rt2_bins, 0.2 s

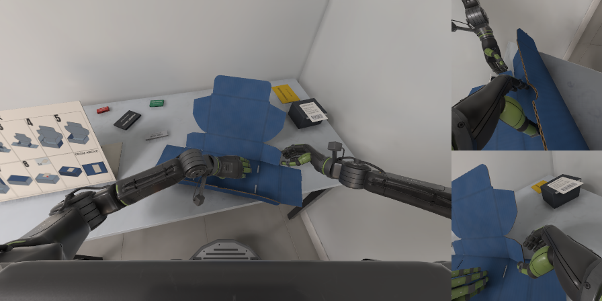R 447 -225 863, 15 81 -57, 94 -30 -17, 36, tips 15 21 124, 21 72 125, 4 72 126, -13 73 122, -27 75 109. L 404 -25 823, 44 -5 -89, 7 100 -2, 93, tips 21 9 123, 24 -93 128, 5 -106 125, -13 -107 122, -28 -104 102. Base. Head 0 55. Camera 94 -2 1417, 57 0 -82, 0 -100 0

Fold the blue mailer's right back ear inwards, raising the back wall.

0 128 128 128 128 128 128 159 128 128 128 128 128 128 128 128 128 128 128 128 128 128 128 133 145 129 130 148 128 0 124 130 129 127 121 127 128 128 128 128 128 128 128 128 128 128 128 128 128 128
